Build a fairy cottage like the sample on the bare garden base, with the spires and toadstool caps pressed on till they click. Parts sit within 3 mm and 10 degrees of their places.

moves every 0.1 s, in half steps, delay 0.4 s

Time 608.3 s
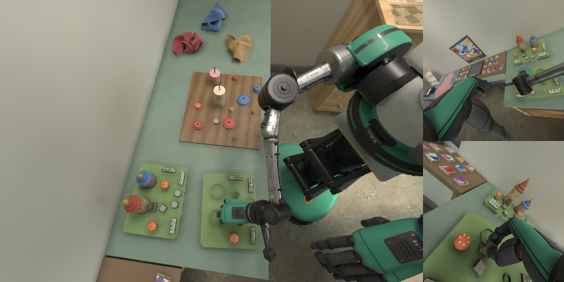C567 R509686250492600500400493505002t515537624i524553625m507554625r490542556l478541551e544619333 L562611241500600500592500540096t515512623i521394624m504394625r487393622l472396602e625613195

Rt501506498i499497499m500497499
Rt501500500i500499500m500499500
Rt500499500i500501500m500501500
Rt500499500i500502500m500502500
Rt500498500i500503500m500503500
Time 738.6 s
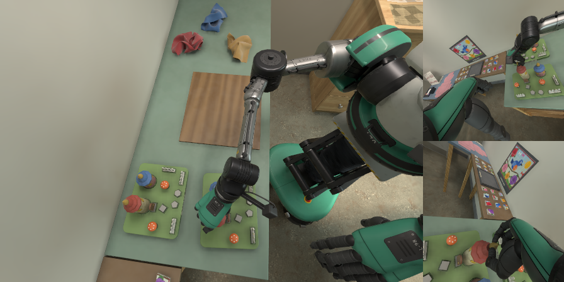C567 R498657251501600497431499427005t518533607i519559609m506545563r489543555l478542551e538616352 L562611241500600500592500540096t515512623i521394624m504394625r487393622l472396602e624613195

hold
hold
Rt500503498i500495497
Rt500500501i500499500
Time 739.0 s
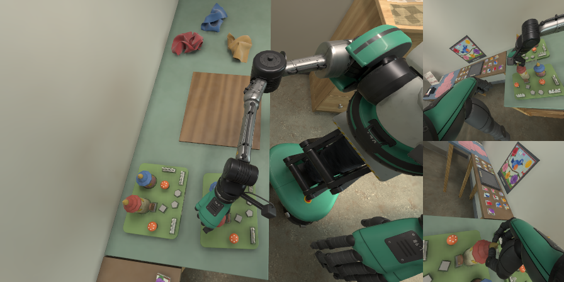C567 R498658251501600497431499427005t518533607i519559608m506545563r489543555l478542551e538617352 L562611241500600500592500540096t515512623i521394624m504394625r487393622l472396602e624613195

Rt500499500i500501500
Rt500498500i500502500
Rt500497500i500503500
Rt500496501i500503500
Rt499492501i499507500m500499504r500498504l501498502
Rt499496500m500498507l500499502
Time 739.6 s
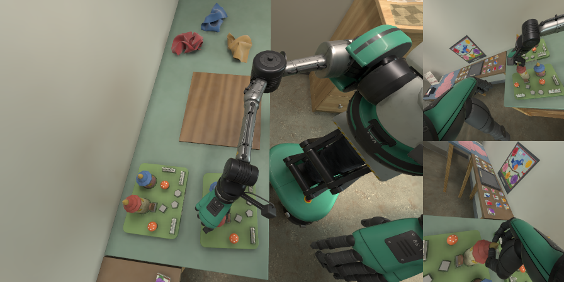C567 R498658251501600497431499427006t518531607i518560608m506545563r489543555l478542551e538617352 L562611241500600500592500540096t515512623i521394624m504394625r487393622l472396602e624613195

Rt500499499m500498507r500498507l500499504
Rt500502499i500501499m500500506r500500504l500499503
R502494499m500501504r500500504l501498504
R502484499m500501503l501499503
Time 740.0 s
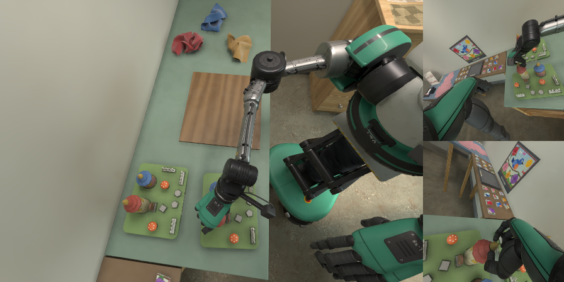C567 R498659251501600497431499427016t517524607i518567608m506543567r490541558l478541552e538617352 L562611241500600500592500540096t515512623i521394624m504394625r487393622l472396602e624613195

R503466501500502500500t499495500i499506500r500500502l501500504
R504448505t498489501i498511501r500500502l501500502e501472502
R516442517500508500500t497485509i498515509e499466513
R535444535500520500500t499489508r500499501
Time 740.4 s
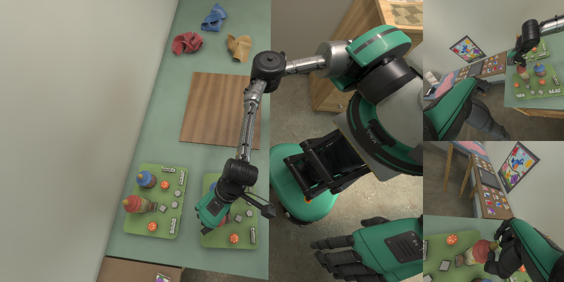C567 R498658251501600497431499427015t517526607i518568607m506543573r490541564l478539557e538617352 L562611241500600500592500540096t515512623i521394624m504394625r487393622l472396602e624613195

R551458552502528499500
R561474560503534501500
R566486565503538501500t500499501
R566496567504538498500e501482543
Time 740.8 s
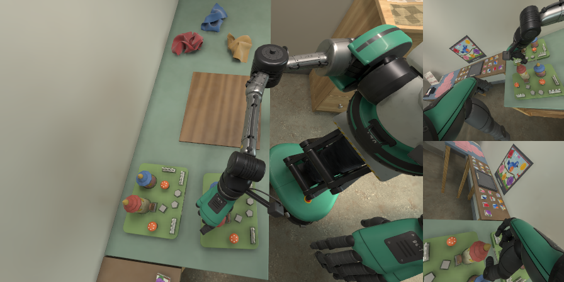C567 R502647254501600497426499432037t515512614i515583615m506544574r490541566l479539559e537611355 L562611241500600500592500540096t515512623i521394624m504394625r487393622l472396602e625613195

R565504568504538498500e503484536
R565510568504538498500e503490531
R566516567504538498500e502496525
R566522565504536498500e502500519
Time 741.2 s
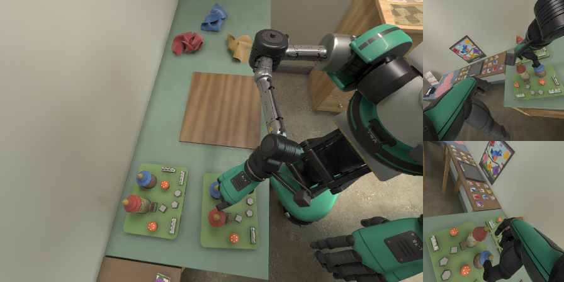C567 R515643267500600497412499453040t515509616i515584616m506544574r490540566l479539559e537607365 L562611241500600500592500540096t515512623i521394624m504394625r487393622l472396602e625613195

R559528559504532498500e501502517
R548534549504528498500e500508509
R534532533504520498500
R519528518504510498500
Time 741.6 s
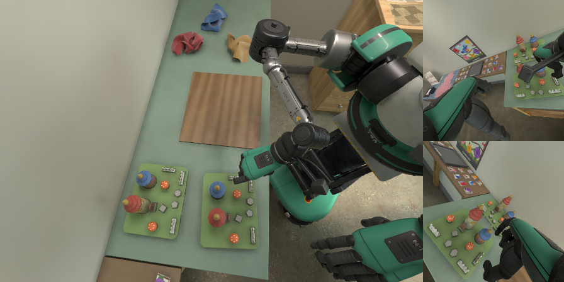C567 R528646281499600498402499478040t515509616i515584616m506544574r490540566l479539559e538606372 L562611241500600500592500540096t515512623i521394624m504394625r487393622l472396602e625613195

R508518508502504499500
R503510503
hold
hold
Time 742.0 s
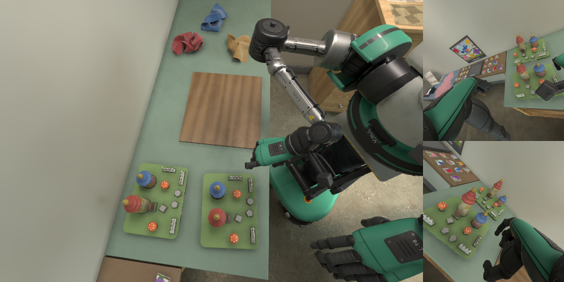C567 R536652289499600500400499493040t515509616i515584616m506544574r490540566l479539559e538608373 L562611241500600500592500540096t515512623i521394624m504394625r487393622l472396602e625613195

hold
hold
hold
hold
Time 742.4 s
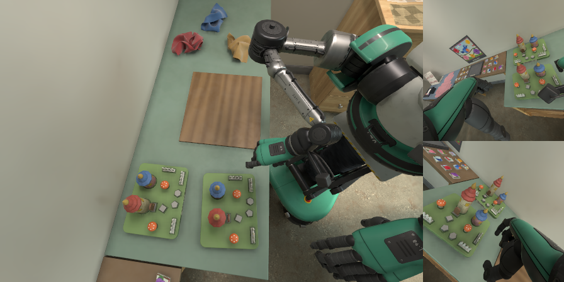C567 R536653289500600500400500493040t515509616i515584616m506544574r490540566l479539559e538609373 L562611241500600500592500540096t515512623i521394624m504394625r487393622l472396602e625613195

hold
hold
hold
hold
